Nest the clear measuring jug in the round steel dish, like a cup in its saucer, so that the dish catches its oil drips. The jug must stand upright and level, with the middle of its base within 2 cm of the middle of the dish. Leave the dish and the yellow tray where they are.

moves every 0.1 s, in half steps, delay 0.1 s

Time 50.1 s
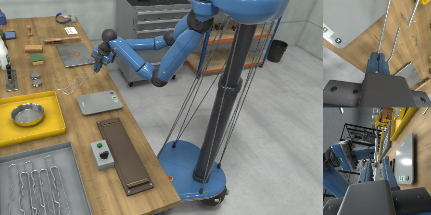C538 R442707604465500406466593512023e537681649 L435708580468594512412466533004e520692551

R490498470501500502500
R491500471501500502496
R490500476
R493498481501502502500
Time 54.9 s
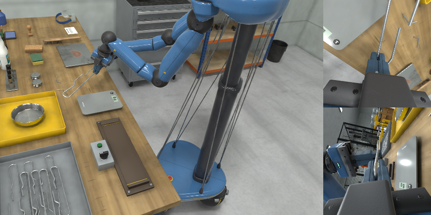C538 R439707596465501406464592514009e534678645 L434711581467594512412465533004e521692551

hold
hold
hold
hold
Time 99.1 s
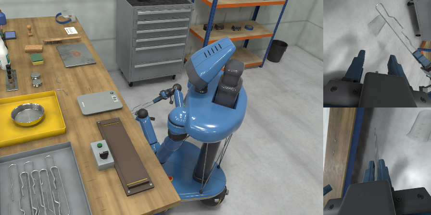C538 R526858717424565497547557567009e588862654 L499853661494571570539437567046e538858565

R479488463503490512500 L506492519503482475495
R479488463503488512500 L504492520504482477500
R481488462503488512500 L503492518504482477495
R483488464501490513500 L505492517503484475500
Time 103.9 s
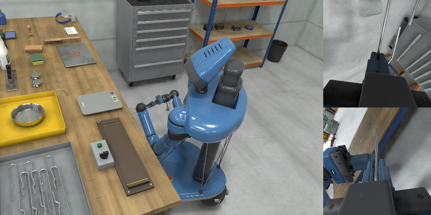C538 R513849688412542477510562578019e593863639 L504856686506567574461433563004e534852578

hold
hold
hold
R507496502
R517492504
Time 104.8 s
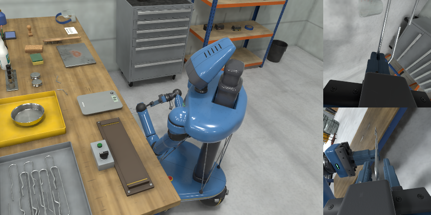C538 R519846690412542477510562578029e593863639 L504856686506567574461433563004e534852579

R542482509500498500512
R540484508
R537484507500500500509
R533486506
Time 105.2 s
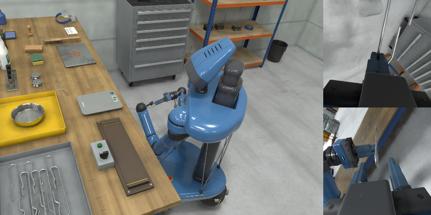C538 R528842692412542477509562578054e592863641 L504856686506567574461433563004e534852579

R521490505
hold
R501498502
hold
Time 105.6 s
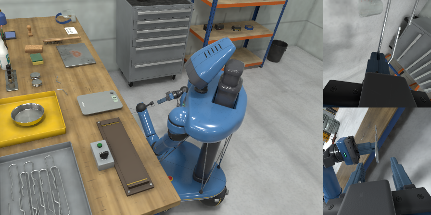C538 R532840693412542477509562578056e592863642 L504856686506567574461433563004e534852579

hold
R497510514499506496500 L499498496500502504500
R494522533494514491505 L497498493498504507500
R494532545493518488500 L498498490499506509500
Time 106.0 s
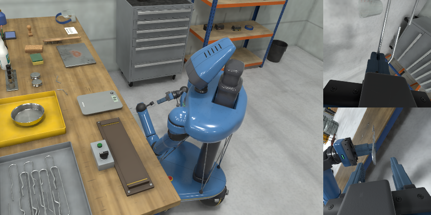C538 R532842695413544479513563577056e592863643 L504856685506567574463433564004e534852578

R495538553494522485503 L498498490501508513500
R494542561495526483500 L496500489499508513500
R495548564495526483505 L496500489499508513500
R500550565494526481500 L497498488500510515500
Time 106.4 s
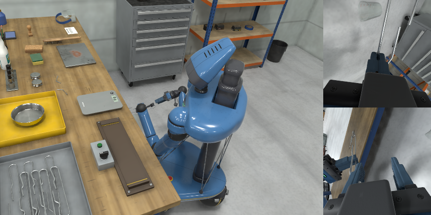C538 R530851708416553492533564569059e591863646 L503856683504568573473430566004e534852577

R504550563494528481503 L499498486500510515500
R505552561496528480500 L499498486499510513500
R509554561498526479504 L497498486499510513500
R511554560499526477500 L495498487499508513500
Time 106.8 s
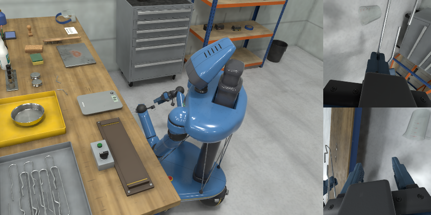C538 R531863722424565505555560558063e590863649 L502856680502569573486428568004e535853576

R513552555499526477500 L497498488500508515500
R517552554502526478500 L497498486500510515500
R519552553504524477503 L497498486499510513500
R522552549503522475500 L497498486499510513500
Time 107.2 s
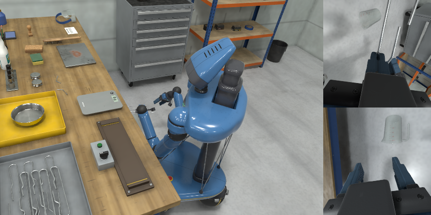C538 R535875734439577519575549545066e589862652 L501855677500569572499428569004e535854574

R525550546505522474500 L497498486498508516500
R524548544507522474500 L497498486498508516500
R526546544507520474503 L497498486499510513500
R527544541509518473500 L497498486499510513500
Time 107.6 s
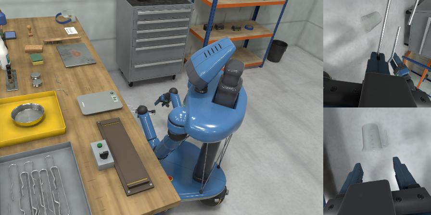C538 R540886744459586530589531533069e588862655 L501855674497570572512429570004e536855572

R528540538510518472500 L499498486499510513500
R528538534512516471500 L499498486499510513500
R528534532512514471503 L497498486497510514500
R525530531512512471500 L497498486497508514500
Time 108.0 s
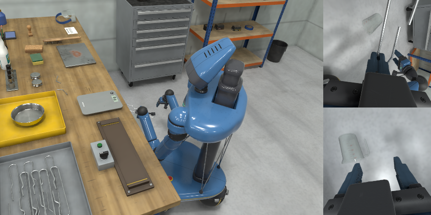C538 R546896753482590540597509523072e586861657 L500855671496570571524432569004e537856570

R524526529514510471500 L499496486499508513500
R524522527517506472500 L499496486499510513500
R520516524517504472500 L499498486497510514500
R518512523517502472500 L497498486497510514500
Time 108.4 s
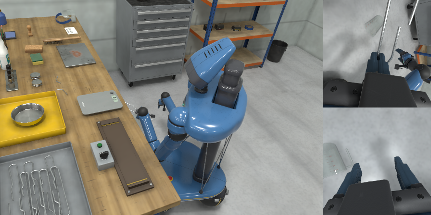C538 R552901759505586550598485516072e584861658 L500855667494571570536436568004e537857569

R514510520519500471504 L497498486497510514500
R509506518519498471500 L499498486499510513500
R505502517518496474505 L499496486499510513500
R502500516518494474500 L499496486497510514500
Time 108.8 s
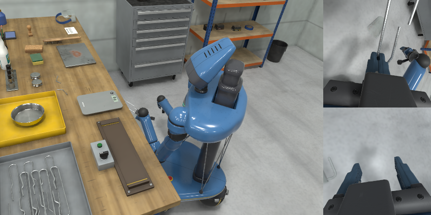C538 R554903764523576561592462513072e582861659 L499854664492571570548442566004e538857567

R497500514519492473506 L499498486497508514500
R491498510518490476500 L497498486497508514500
R487496510518488476500 L497496486497510514500
R481494507518486476500 L496496484497510514500
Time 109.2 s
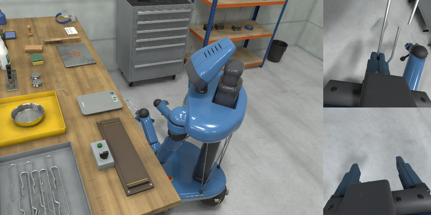C538 R553903767532561573581443512079e580860658 L499854661489572568558449563004e539858565

R476494505516484476503 L498496484497510514500
R471496503516482476500 L499498486498510512500
R468496500517480478500 L499498486498510512500
R464496497515480479500 L499496486497510514500
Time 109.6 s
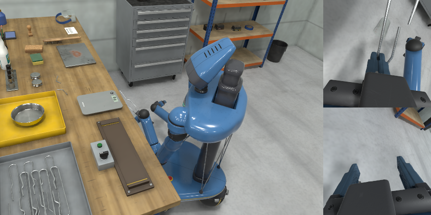C538 R548902768532544584567427513082e578860658 L498854658487572568568457559004e540859564

R461498494513480480503 L500496485497508514500
R458500491513478480500 L500496485496508512500
R456500487513478480500 L499496486496510512500
R453502484512476480500 L498496484496510512500
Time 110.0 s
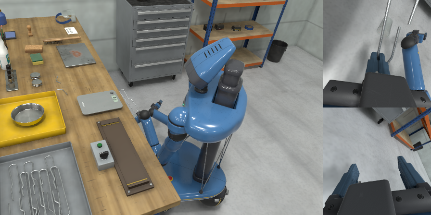C538 R539902766523530592552416515085e577860657 L498853654485573567576466555004e540859562

R450504483512474480500 L500498483496510512500
R451508479512474480500 L498496484497510514500
R451510474510476483504 L499496486497510514500
R450514472509474484500 L500496485496510512500
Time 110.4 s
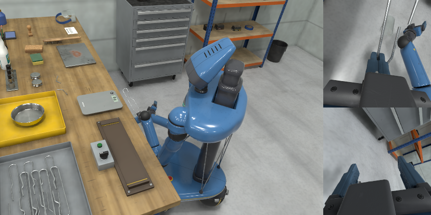C538 R527903762509519598535408515085e577861655 L497852651483573566583475549004e541860560

R452514472509474484500 L499496486496508512500
R472508483504486490500 L498498490497504508500
R490502496
R500500500
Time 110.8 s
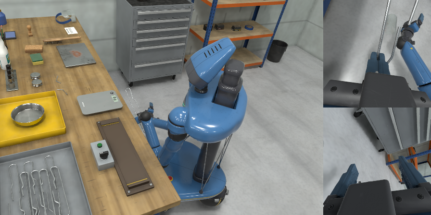C538 R519906757497515599524404515089e576861654 L497852648481574565587483546004e542860559

R502500499500498500500
hold
hold
hold
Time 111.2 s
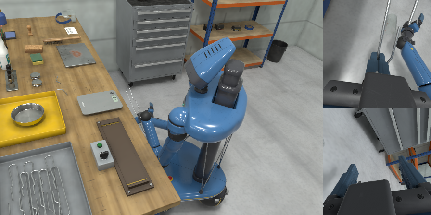C538 R519906757496515599524404515089e576861654 L497852648481574565587483546004e542860559

R479508485503490492504 L500498494500506506500
R457516468507478484500 L499496487498510512500
R449522458506472483500 L500496483496510512500
R450526455506472483500e498494494 L500496483494510513500
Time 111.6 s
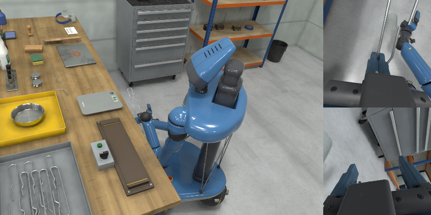C538 R513908753486512598515402514092e576861653 L497852647480573565590488541004e542860558

R454526456504474483500 L500496485494508513500
R460522460505476485500 L501496487496508510500
R470522462504480488500 L500498489497508508500
R477518470503484490500 L499498492498506507500
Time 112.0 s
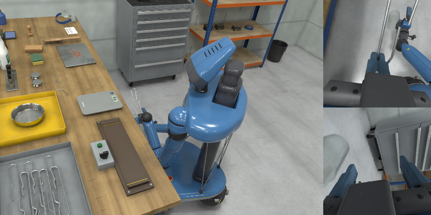C538 R504914743469512595500401512093e575860652 L497851643478574563594498535004e544860556

R487510484500490494500
R496502495499496498500 L501498497
hold
hold
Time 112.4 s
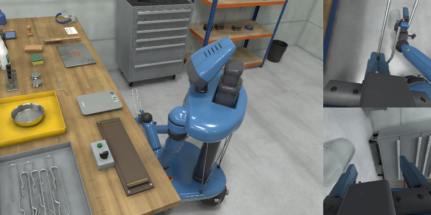C538 R501916740464512593496401512093e576860651 L497851642477574563594500534004e544860555

R500500500 L500500500
R500508500e500510500 L500510500e498510501
R500524500e500526500 L500526500e499526503
R500540500e498538501 L500538500e500538500
R500544500e496540501 L500544500e502542499
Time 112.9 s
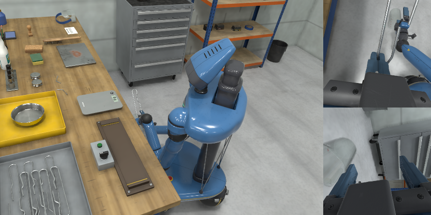C538 R501919740464512593496401512093e576863651 L497854642477574563594500534004e544863555

R500540500e498540501 L500542500e500540500
R500532500e504540499 L500530500e498538505
R500516500 L500514500
hold
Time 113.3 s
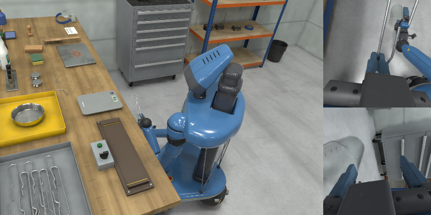C538 R501928740464512593496401512093e576872651 L497863642477574563594500534004e544872555

hold
hold
hold
R499506503500498500500
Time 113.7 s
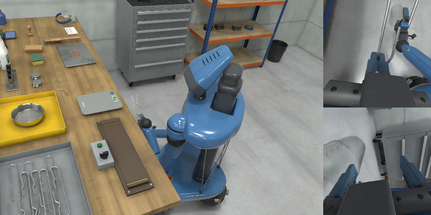C538 R501928740464512593496401512093e576872651 L497864642477574563594500534004e544873555

R498514505499498498500
R497516510499498498500
R499516513
R500514515
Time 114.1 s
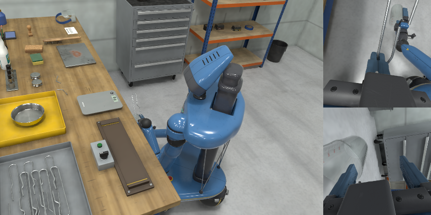C538 R501931742463513592495401512093e574872653 L497864642477574563594500534004e544873555

R500512515
R499510513
R499508509
R500502506
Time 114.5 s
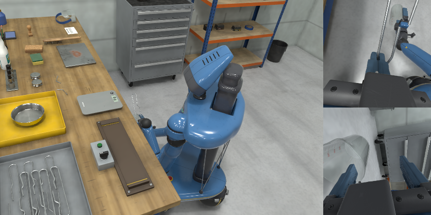C538 R501934745463513592495401512093e569870657 L497864642477574563594500534004e544873555

R501500502
hold
hold
R500500500
R500510500e500512500 L500508500e499512503
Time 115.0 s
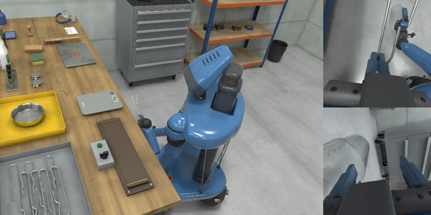C538 R501934745463513592495401512093e568870658 L497864642477574563594500534004e544873555

R500526500e502530499 L500526500e499528503
R500540500e498540501 L500540500e500540500
R500544500e493538505 L500544500e502542499
R498540501e495538504 L500540500e500540500
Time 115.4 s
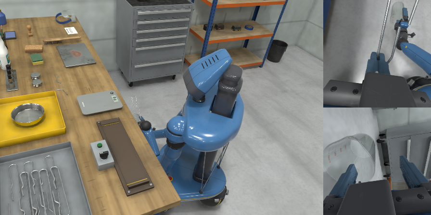C538 R501941745463513592495401512093e568875658 L497871642477574563594500534004e544878555

R500532500e507542495 L500530500e498538505
R500516500 L502514499
hold
L500498500
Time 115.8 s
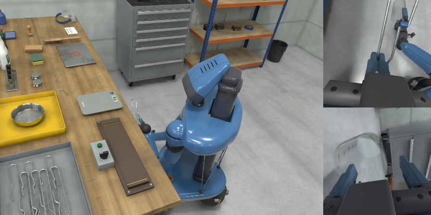C538 R501946745463513592495401512093e568882658 L497876642477574563594500534004e544885555

hold
hold
R498496505500500500492
R496492510500500500473
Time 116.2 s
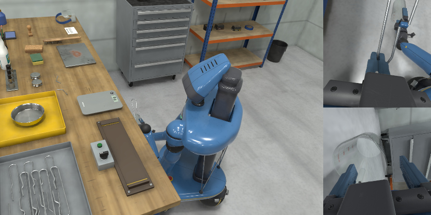C538 R501946745463513592495401512093e568882658 L497876642477574563594500534004e544885555

R493488516
R491488521500500500461
R490490523
R490492523500500500476
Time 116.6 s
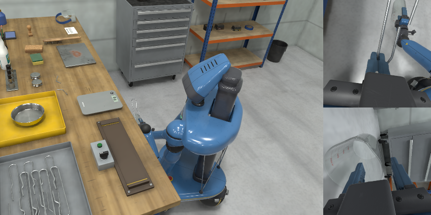C538 R499944750463513592495401512050e567881660 L497876642477574563594500534004e544885555

R490492523
R491492521500500500490
R492494518
R494498513
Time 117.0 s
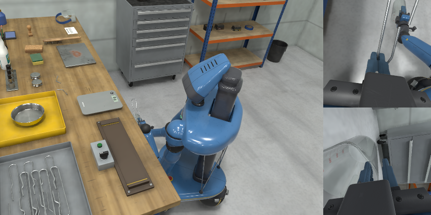C538 R497942754463513592495401512024e563879664 L497876642477574563594500534004e544885555

R497500508
hold
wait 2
R500498500500500500476
hold
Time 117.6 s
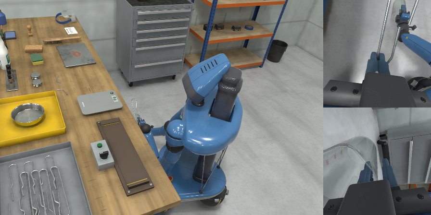C538 R496942756463513592495401512024e561878666 L497876642477574563594500534004e544885555

hold
hold
hold
hold
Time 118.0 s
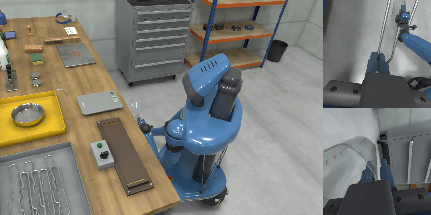C538 R496942756463513592495401512010e561878666 L497876642477574563594500534004e544885555

R500498500
hold
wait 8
R500496500
hold
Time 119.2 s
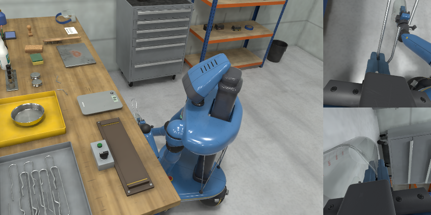C538 R496942756463513592495401512007e561878666 L497876642477574563594500534004e544885555

hold
hold
R500496500
R500492500
R500490500
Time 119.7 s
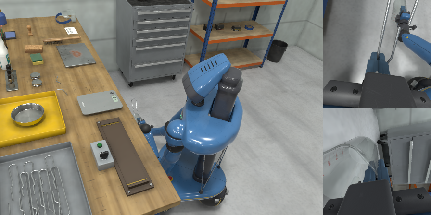C538 R496942756463513592494401512007e562878666 L497876642477574563594500534004e544885555

R500490500
R500488500
R500490500
hold
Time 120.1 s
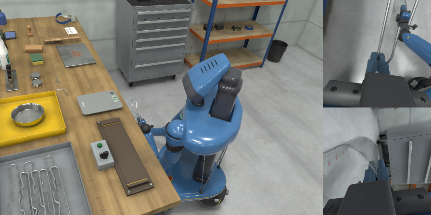C538 R496940756463513592494401512007e564879664 L497876642477574563594500534004e544885555

R500496500
hold
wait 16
R502492499496504501500
R503488497491508504500
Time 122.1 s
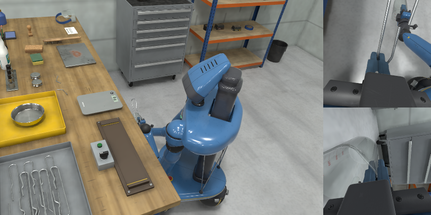C538 R496940756463513592495401512007e565880663 L497876642477574563594500534004e544885555

R503486492489508504500
R503486490489508504500
R501484491487510505500
R502482493484512504500
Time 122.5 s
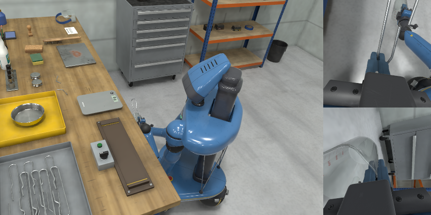C538 R497937755468520593498402521007e569882659 L497876642477574563594500534004e544885555

R503484492483512505500
R503484490483512507500
R503484490483512505500
R504484490481514506500
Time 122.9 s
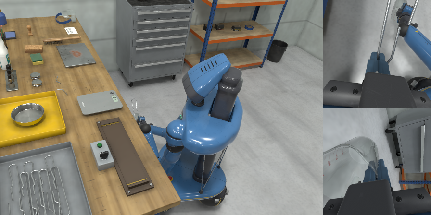C538 R497934753476531592505406533007e571883656 L497876642477574563594500534004e544885555

R504484488481514506500
R503484486481514506500
R504484488479514506500
R504486488477516507500
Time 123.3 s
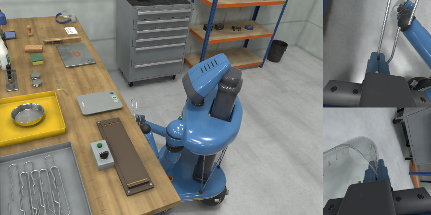C538 R498931750484545588512413547007e571883655 L497876642477574563594500534004e544885555

R501488487477516507500
R503490486479516506500
R503492486477516507500
R503494486477516507500
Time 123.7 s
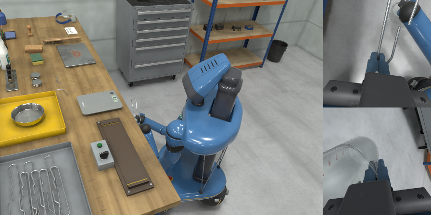C538 R499929747491559580523423560007e570883656 L497876642477574563594500534004e544885555

R502496484476516505500
R502498484476516505500
R502498484477518507500
R502500482475518508500
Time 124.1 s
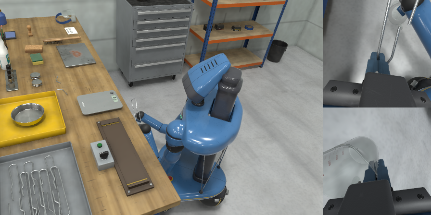C538 R499928743498573568534437569007e567882658 L497876642477574563594500534004e544885555

R502502482474516506500
R500502485477516507500
R502504484477516507500
R502506482476516505500
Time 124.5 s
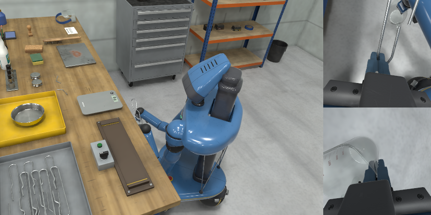C538 R500929739501585553547452574007e564880661 L497876642477574563594500534004e544885555

R500506483476516505500
R502508482477516507500
R502510484477516507500
R500510485479514506500
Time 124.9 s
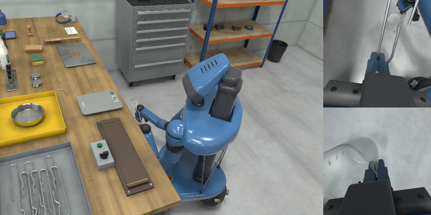C538 R500931735502593537558469575007e562878665 L497876642477574563594500534004e544885555

R500510485479514506500
R500510485481514506500
R500510485481512506500
R500510485480512504500
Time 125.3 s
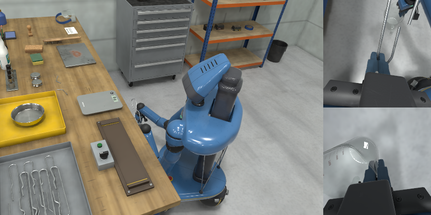C538 R500934732501598521568483572007e560877668 L497876642477574563594500534004e544885555

R499510487483512505500
R498510490484512504500
R500510489484510504500
R499508487484510504500
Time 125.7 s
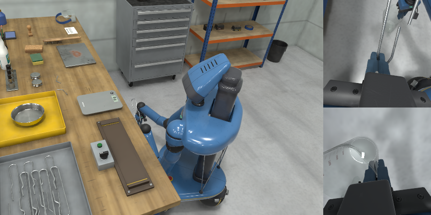C538 R500936729500600508574495567007e559875671 L497876642477574563594500534004e544885555

R500508489487508505500
R500506494489506504500
R500504496493504503500
hold
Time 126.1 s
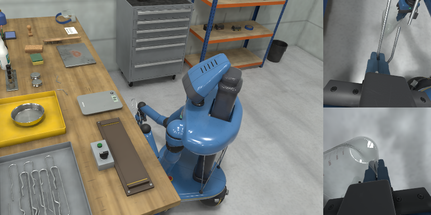C538 R500939727497600497578504562007e559875673 L497876642477574563594500534004e544885555

hold
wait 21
R500496500
R500492500 L500492500
R500486500e498488501 L500486500e499488503
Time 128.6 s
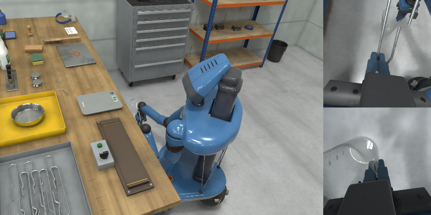C538 R500939727496600496579505561007e559875673 L497876642477574563594500534004e544885555

R500478500e496478501 L500478500e500478500
R498472501e498470501 L500474500e502472499
R500468500e498468501 L502468499e500468500
R500462500e498462501 L502462499e500464500
